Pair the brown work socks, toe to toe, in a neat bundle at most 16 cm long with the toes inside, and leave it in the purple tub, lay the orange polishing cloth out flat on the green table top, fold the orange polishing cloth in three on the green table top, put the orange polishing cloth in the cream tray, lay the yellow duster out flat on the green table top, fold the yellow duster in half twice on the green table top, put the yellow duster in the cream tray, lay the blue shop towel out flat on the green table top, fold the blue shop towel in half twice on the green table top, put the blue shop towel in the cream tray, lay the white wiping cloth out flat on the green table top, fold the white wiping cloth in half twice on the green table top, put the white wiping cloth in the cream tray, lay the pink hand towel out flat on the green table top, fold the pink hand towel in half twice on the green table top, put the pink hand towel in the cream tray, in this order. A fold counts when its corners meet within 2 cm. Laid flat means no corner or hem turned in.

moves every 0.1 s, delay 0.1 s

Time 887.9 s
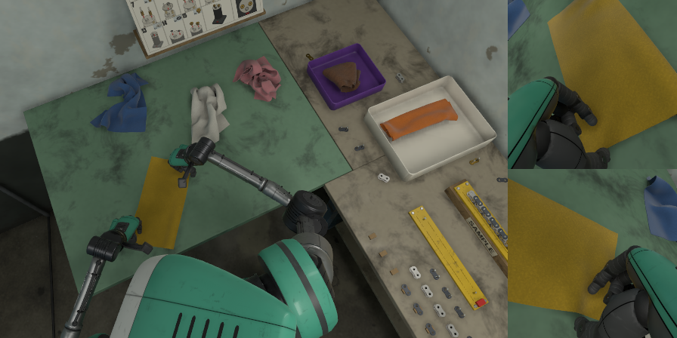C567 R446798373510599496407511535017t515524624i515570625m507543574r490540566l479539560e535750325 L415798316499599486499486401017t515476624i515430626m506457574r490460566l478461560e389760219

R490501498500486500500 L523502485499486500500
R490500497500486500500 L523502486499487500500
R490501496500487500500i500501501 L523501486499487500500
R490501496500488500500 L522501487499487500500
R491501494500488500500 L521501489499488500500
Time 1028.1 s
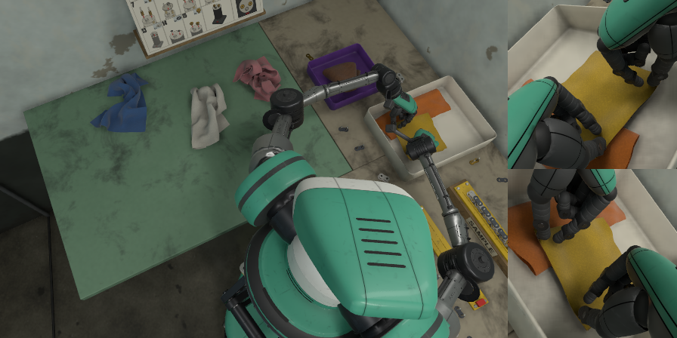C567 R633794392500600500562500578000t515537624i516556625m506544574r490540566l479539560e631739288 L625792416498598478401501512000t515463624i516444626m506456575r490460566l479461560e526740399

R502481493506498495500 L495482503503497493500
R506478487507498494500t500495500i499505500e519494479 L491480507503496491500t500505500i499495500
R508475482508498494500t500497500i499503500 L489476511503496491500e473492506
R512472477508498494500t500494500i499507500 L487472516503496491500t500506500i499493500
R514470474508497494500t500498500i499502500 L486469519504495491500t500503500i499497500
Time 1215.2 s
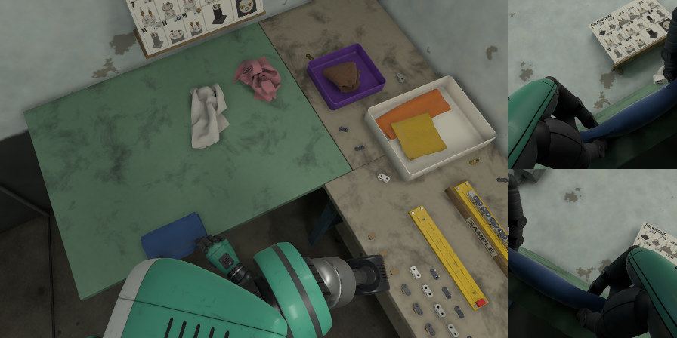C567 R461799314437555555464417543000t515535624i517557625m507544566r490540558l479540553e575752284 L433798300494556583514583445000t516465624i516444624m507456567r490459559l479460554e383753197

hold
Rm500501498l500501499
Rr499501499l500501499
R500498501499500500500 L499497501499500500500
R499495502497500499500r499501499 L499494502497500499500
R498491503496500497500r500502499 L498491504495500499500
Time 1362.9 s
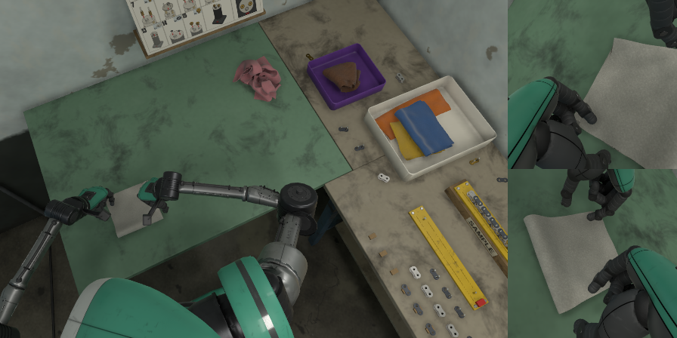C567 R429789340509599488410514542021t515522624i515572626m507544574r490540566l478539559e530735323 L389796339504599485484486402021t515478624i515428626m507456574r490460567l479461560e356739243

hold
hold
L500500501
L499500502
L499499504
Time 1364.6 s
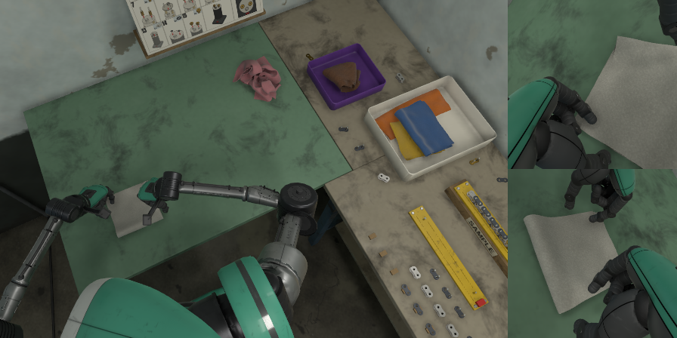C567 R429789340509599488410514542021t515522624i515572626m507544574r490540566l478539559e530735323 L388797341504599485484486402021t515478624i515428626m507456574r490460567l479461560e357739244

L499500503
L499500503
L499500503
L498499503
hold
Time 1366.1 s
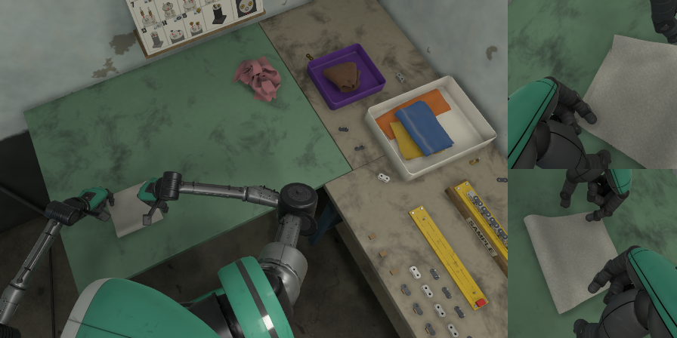C567 R429789340509599488410514542021t515522624i515572626m507544574r490540566l478539559e530735323 L388797339504599485484486402021t515478624i515428626m507456574r490460567l479461560e356739243

L500501500
hold
L499500501
L499500502
L499500504
L498500504i500499500
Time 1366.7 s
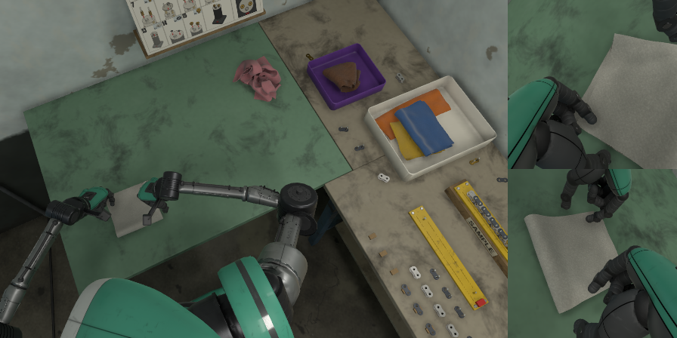C567 R429789340509599488410514542021t515522624i515572626m507544574r490540566l478539559e530735323 L388797340504599485484486402021t515478624i515429626m507456574r490460567l479461560e356739243

L498499504t500501500
L499499503
L500500502
hold
hold
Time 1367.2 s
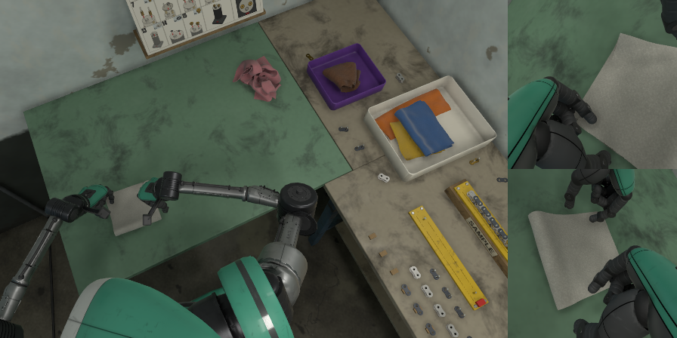C567 R429789340509599488410514542021t515522624i515572626m507544574r490540566l478539559e530735323 L387797342504599485484486402022t514479624i515428625m507456574r490460567l479461560e357739244

hold
L500497499
L500493499i499500500
L500491499
L501490497
L504490490
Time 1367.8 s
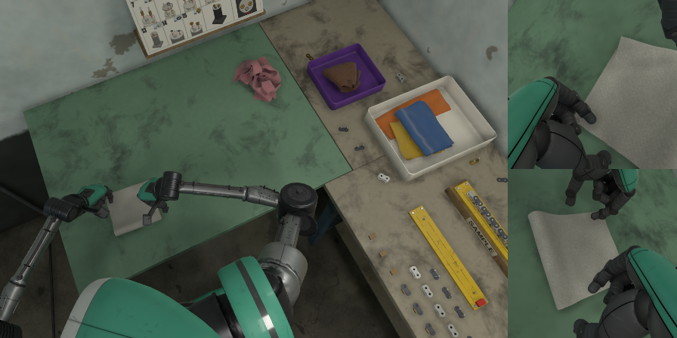C567 R429789340509599488410514542021t515522624i515572626m507544574r490540566l478539559e530735323 L388794341504599485484486402022t514479624i515428625m507456574r490460567l479461560e356739244

L508489480
L513489467i501500500
L516489459e485495472
L511492470
L505497487
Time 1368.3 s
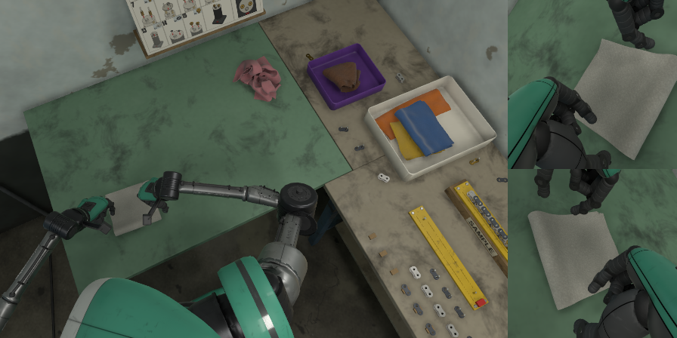C567 R429789340509599488410514542021t515522624i515572626m507544574r490540566l478539559e530735323 L393789327504599486485487402022t514479624i515428626m507456574r490460567l479461560e350737233

hold
hold
hold
hold
R498506497500499500500t500498500i500502500 L502505496500501499500t501502500i500498500
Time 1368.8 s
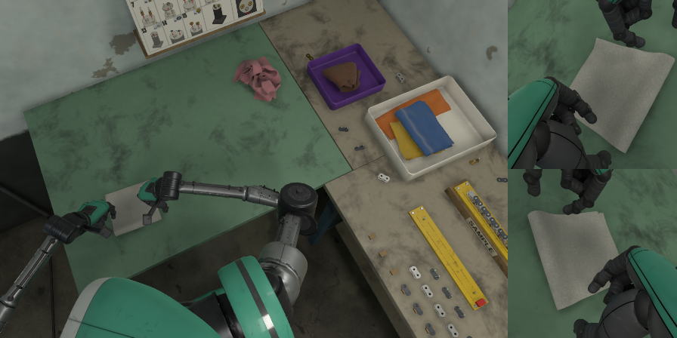C567 R429789340509599488410514542021t515522624i515572626m507544574r490540566l478539559e530735323 L394789326504599485484486402022t514479624i515428626m507456574r490460567l479461560e350737233

R495513494499499500500 L504511493500503499500t501503500i500497500
R494515494498499500500t500496500i500504500 L505515492500504499500t500504500i499496500
R496512496499499501500 L503512495500503499500
R498510497e499501500 L502510497499502499500i500499500
R500509498 L501508499
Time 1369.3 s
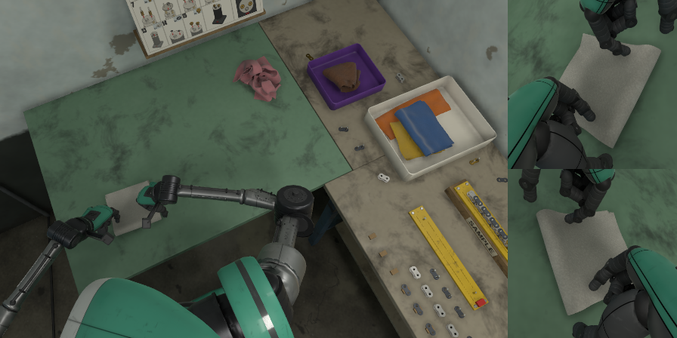C567 R427795337509599486409514540027t514518624i515576626m507544574r490540566l478539559e528737323 L395795324505599485480486403028t515483624i515424626m507456574r490460567l479461560e351738231

R500506500500500500500 L501507500
R500505500 L500505500
R499504500 L500503500
L500502499
R500501500
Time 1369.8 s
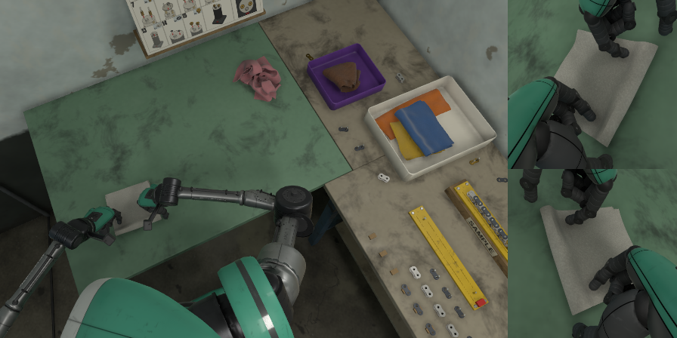C567 R427798337509599486409514540027t514518624i515576626m507544574r490540566l478539559e528738323 L395797324505599484479486403028t515483624i515424625m507456574r490460567l479461560e351739232

hold
R501501499 L500501499
R501501498 L500501498
R502501496 L502501496
R503501494i500501500 L503501494500500500500
R504501492 L504501492
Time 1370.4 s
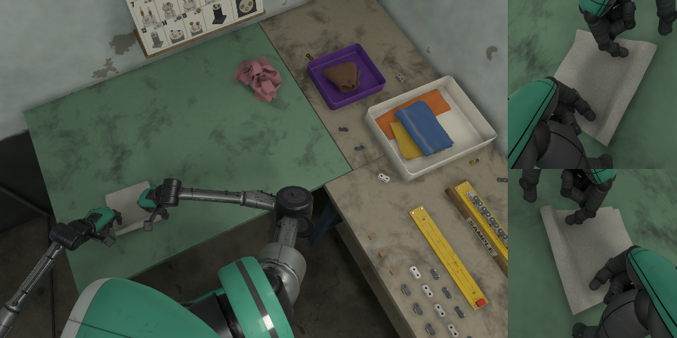C567 R427798337509599486409513540027t514518624i515576626m507544574r490540566l478539559e529738322 L396797323506599484479486403028t515483624i515423625m507456574r490460567l479461560e351739230

R505501491 L505501490
R506501489 L506501489
R507501488 L507501487
R507501486i501499499 L507501486
R507501485 L508501485
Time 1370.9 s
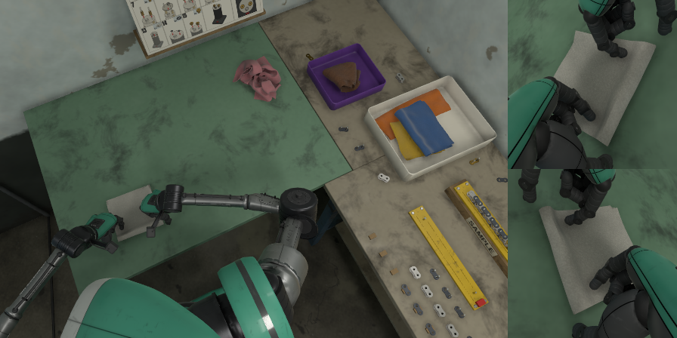C567 R430798332508599487409513540028t514517624i515577625m507544574r490540566l478539559e532738321 L398797318506599485479486403028t515483624i515423625m507456574r490460567l479461560e350740227

R508500485i501499500 L509500484
R509500485 L509500483
R509500484 L509501483
R509500483i500499500 L509501483
R509500483i499499500 L509501482
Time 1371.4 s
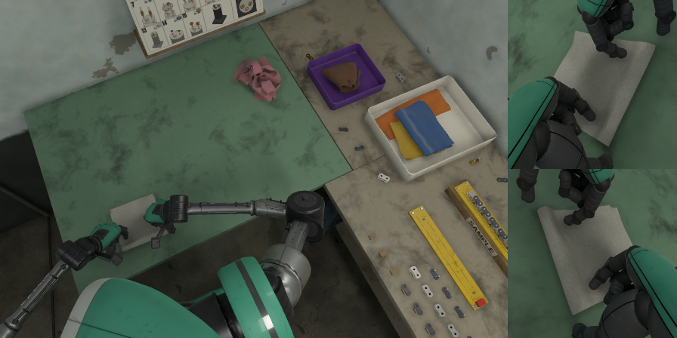C567 R434798324509599486409513540028t514517624i516576625m507544574r490540566l478539559e537738319 L403797310505599485479486403028t515483624i515423625m507456574r490460567l479461560e349739222

R508500483 L510501482i499501499
R508500484 L509501482
R508500484 L509501482i500501500
R509500485 L509500483
R509500485 L509500483
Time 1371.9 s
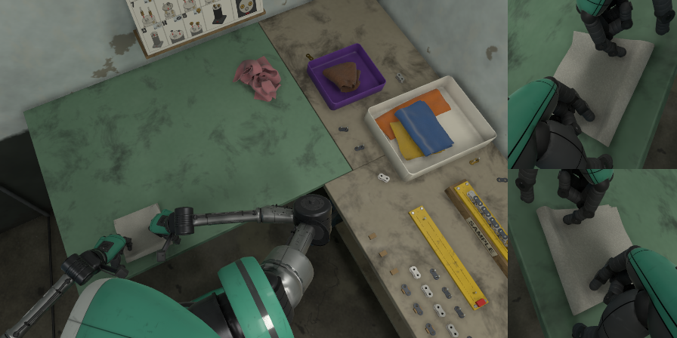C567 R438798316509599486409513540027t514517624i515576625m507544574r490540566l478539559e541738316 L407797301505599485479486403028t515483624i514424625m507456574r490460567l479461560e349739216

R508501485 L509500484
R508501486 L508501485
R507500487 L507501486
R507500488 L507500487e498497495
R505500489i501500501 L506500488
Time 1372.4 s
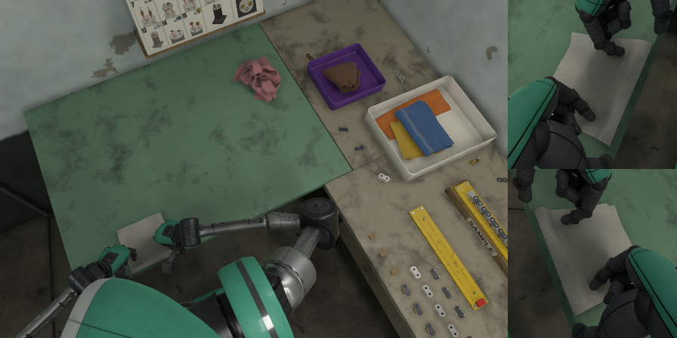C567 R442798309509599486409513540027t514517624i515576625m507544574r490540566l478539559e545737314 L411797294506599485479486403028t515483624i515424625m507456574r490460567l479461560e348739212

R505500490 L505500490
R504501492 L504500492i501500500
R504501494 L504500493
R503501495 L503500495
Ri500499499 L502500497
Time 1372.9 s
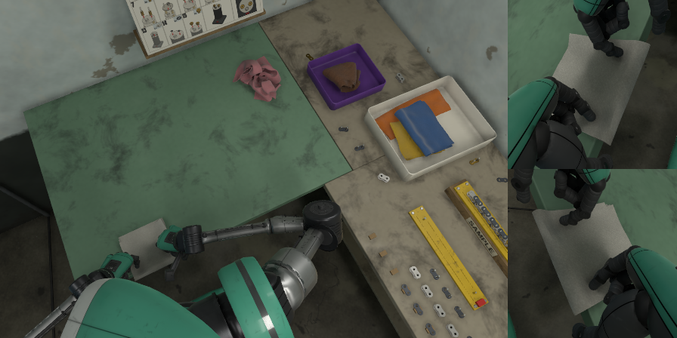C567 R445798305509599486409513540028t514517624i515577626m507544574r490540566l478539559e547737313 L414797289506599485479486403028t515483624i515424625m507456574r490460567l479461560e348738211

hold
hold
Li499499500
hold
Li499499501
Li500499501
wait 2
R500496499501501502500 L500496500502499500500
R501491499501501503500i499500501e506494501 L500492499504499499500i500499500
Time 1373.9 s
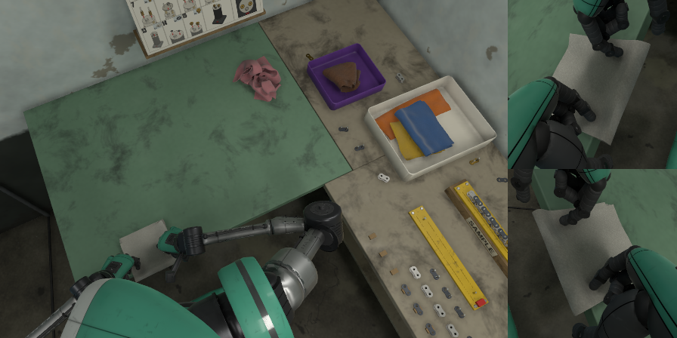C567 R445798304509599486409514540027t514517624i515576625m507544574r490540566l478539559e547737313 L414797289506599485479486403028t515483624i515424626m507456574r490460567l479461560e348738210

R501489499502501504500 L500490499505499499500
R501491499502502504500 L500491499505499499500
R500493498502502505500 L500493499505498499500
R501496499503502506500i501500499 L500496499505498499500i500501499
R502498499505503509500 L500498498509497498500
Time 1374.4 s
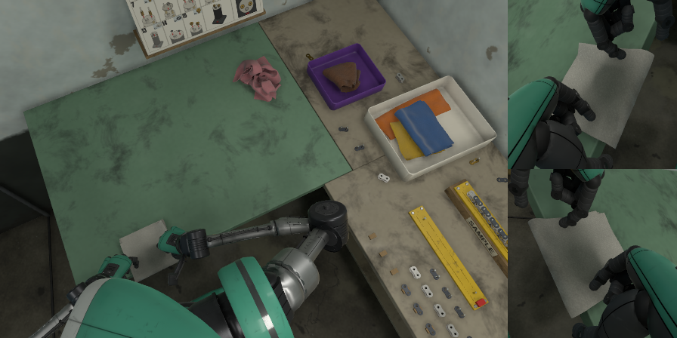C567 R445794304501599489410505543028t514517624i514576626m507543574r490540566l478539559e551735312 L414793289507600493482495402028t515483624i515423626m507456574r490460567l479461560e347736206

R502500497506504512500 L501500497513496498500i500499500
R503502495507504514500 L501502495516496497500i500499500
R504503494508504514500 L502503494517496497500
R504504494508504515500 L503504494517496497500
R503504493508504515500t501499500i500501500 L504504494516496497500
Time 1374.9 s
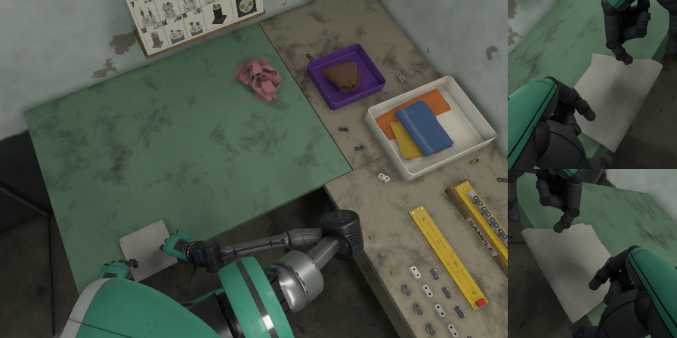C567 R445794303479598501414481548028t514517624i515576625m507543574r490540566l478539559e560734303 L415794288511598518489519402028t515483624i515423625m507456574r490460567l479461560e348734194

R502505493508504515500 L504505494516496498500
R502505494508504515500 L504506495517496498500
R501506495508504515500 L504506496517496497500
R501507495508504514500t500499500i500501500 L503507496516496497500t500501500i500499500e515510483
R499508496508504513500 L503508498515495498500
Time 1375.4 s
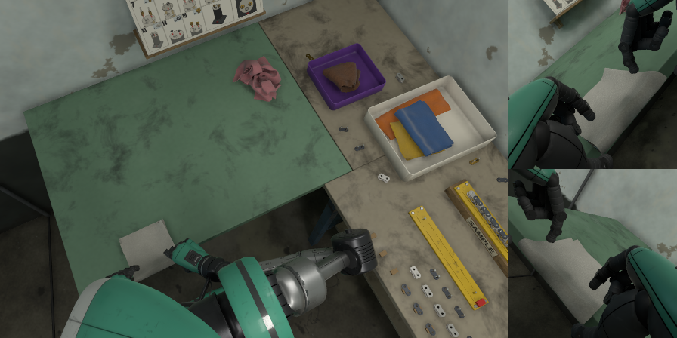C567 R445796300455588516426454549029t515516624i515577625m507543574r490540566l478539559e564737293 L417796286514588545496546411028t515483624i515423625m507456574r490460567l479461560e354737184

R497508497509505512500t500499500e497515484 L504509500515495500500t500502500i500498500
R496509498509505511500t500499500 L505509501514495500500
R496510497508505511500t500498500i500501500 L505510501514496500500t500502500
R496510497508504511500t500499500 L505510502514496500500
R496507498508504511500 L504507503513496500500
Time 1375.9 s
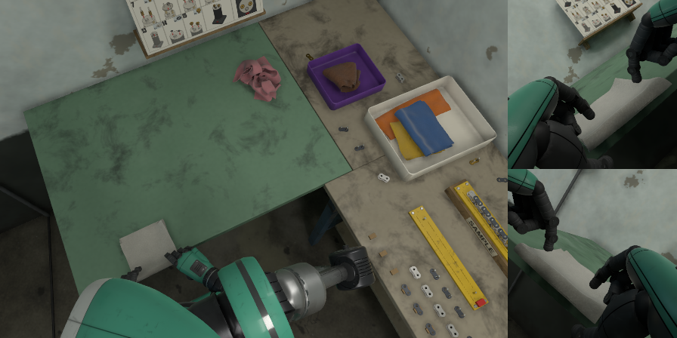C567 R444801299441574531442434547031t515515624i515578625m507543574r490540566l478539559e561745285 L419800287510575566503566425032t515485624i515421625m507456574r490460567l479461560e363745180

R495504501506504508500 L502503505510495499500
R494501506504505505500 L500501508507495499500
R491499510502505504500 L498500512505496500500
R491499513502505504500 L496500515504496500500
R492499512502504503500 L495499513504495499500
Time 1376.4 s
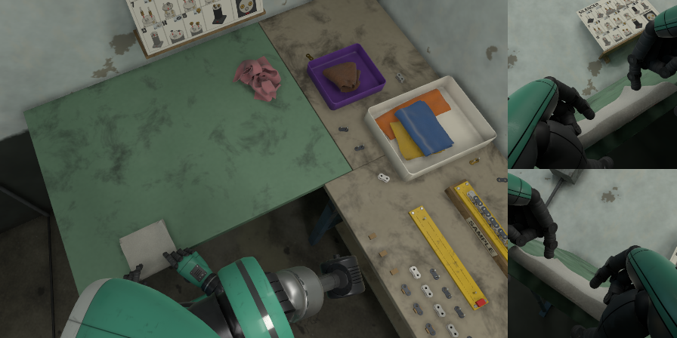C567 R440802302435564542454424545032t515515624i515579625m507543574r490540566l478539559e557751282 L419801291505564577509576436032t515486624i515421625m507456574r490460567l479461560e369751183

R494499509502504503500t500502500i500498500 L496499509504495499500t500498500i500502500
R497498505502503503500t500504500i500497500l501500500 L498498505503497500500t500495500i500504500r500500499l500500499
R499497501502502502500t500502500i500499500 L500497502503498501500t500498500i500502500l500501500
R501496499502502502500t500501500i500499500 L501495499t500498500i500501500
R501495498502501501500t500506500i500495500m500500499r500500499l500500499 L501495498502499501500t501494499i501506499m500500498r500500499l500500499
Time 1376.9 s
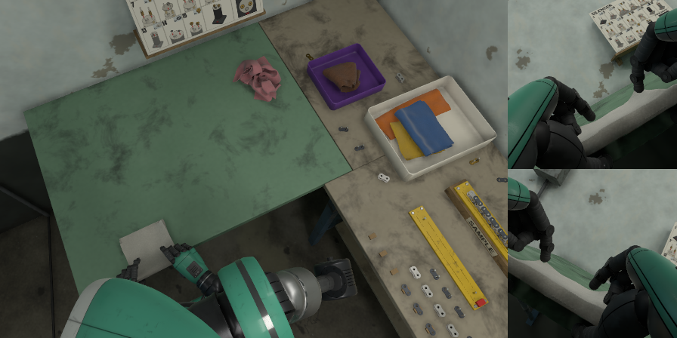C567 R438801305435559547460420545028t515517624i515577625m507543574r490540566l479539559e554754281 L418800295500559581513580441028t515483624i515424625m507456574r490460566l479461560e371754184

R501496498501501501500t500501500i500500501m499500500r500499500l500500501 L500496498t500499500i500501500m499500500r499500500l500499500
Rt500505499i500496500r500500499l500499500 L501498499501499500500t500496500i500504500m500500499l500500499
Rt500499500i499500500m500500501r500500501l500500501 Lt500501501i500498501m500500501r500500501l500500501
L500500500
Ri500501500
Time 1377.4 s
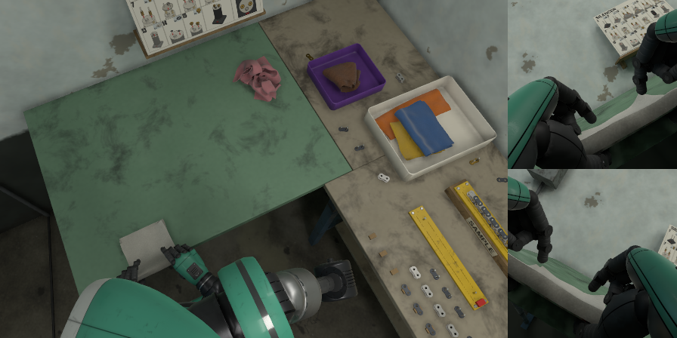C567 R438799305435558549462419545024t515520624i515574625m506543574r490540566l479539560e555754281 L418799294499558581514581443024t515480625i515426626m506456574r490460566l479461560e371754183

Lt500501500
R500499500t500502500i500498500 L500499500t500497500i500502500
R500498499t500506499i500493499m500500499r500500498l500500499 L501498499t500493499i500507499m500500499r500500499l500500499
R501497499500500499500t500505500i500495500m499500500r500500499 L502497499499500500500t500495500i499505500m499500500r500499500
R502497499499500499500t500501500i500499500m499500500 L501497498t500497499i500503499r500500499
R502498498499499499500t500504499i500496499m500500499l500500499 L501498498498501500500t501493499i501507499m500500498r500500498l500500498
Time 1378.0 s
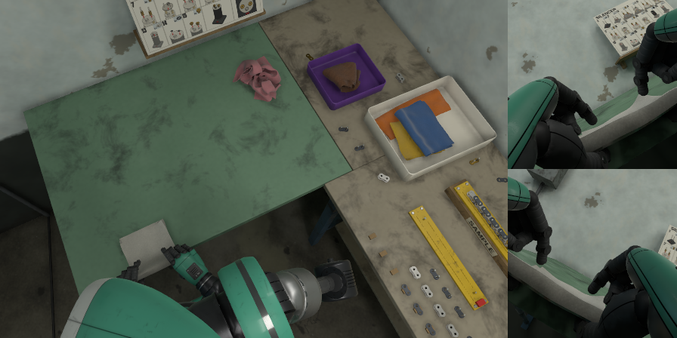C567 R438799304435558549461419545017t515524624i515570625m506543574r490540565l479539559e555753281 L418798294499559581513580442017t515475624i515430625m506456574r490460566l478461559e371753183

R501500498499499499500t500503500i500496500m500500501r500500501l500500501 L501500498t500497500i500504500m500500501r500500501l500500501
R501501498499499499500t500508500i500491500l500500501 L501501498499501499500i500507501r500500501
R501502498499499499500t500501500i500499500m500500501 L500502497499501499500t499498501i499502501
R502503497499499499500t501507499i501494499m500500498r500500498l500500498 L500503497498501500500i500505500
R502504497498499499500t500502500i500497500m500501500r499500500l501500500 L501504497498501500500t500496500i501506500
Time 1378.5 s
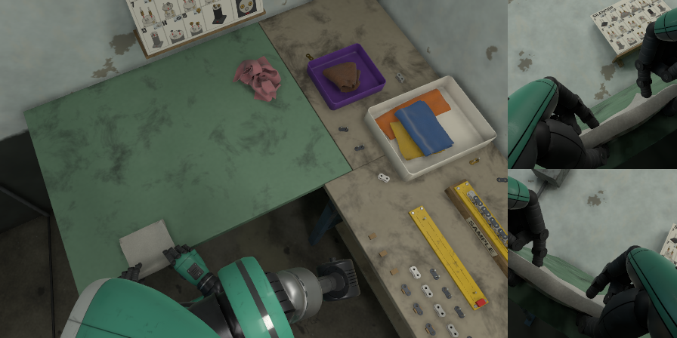C567 R439799303435560546459421545009t515529624i516564625m506543574r490540566l479539560e556752281 L418799292501561580513579440009t515471624i515437626m506456575r490460566l478461560e370752182

R502504498i500498501r500500501 L501504497t500495500
R501502499499500499500t499501501i499498501m500500501r500500501l500500501 L501502498499500500500t500495500i500506500
Rt499503500i500496500 Lt500495500i500506500
R500499500t500504500i501494500 Lt500495500i501506499
Rt500504500i501494500 Lt500495500i501507498
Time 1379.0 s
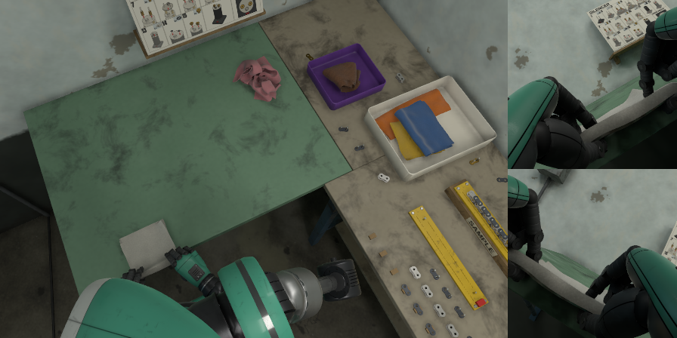C567 R440800302436562545458422547002t515534624i516559626m506543574r490540566l479539560e556752281 L419800292501562578513578438000t515464625i516445626m506456575r490460566l478461560e370752182

Rt500504500i501495500 Lt500493499i501507498
Rt500504500i501494499 Lt500496499i500502499
Rt500504500i501493499 Lt501491497i501508497m500500499r500500499l501500499
Rt500505500 Lt501486496i502512496m501500497r500500497l501500497
Rt500506499i500497499 Lt502485495i503515495
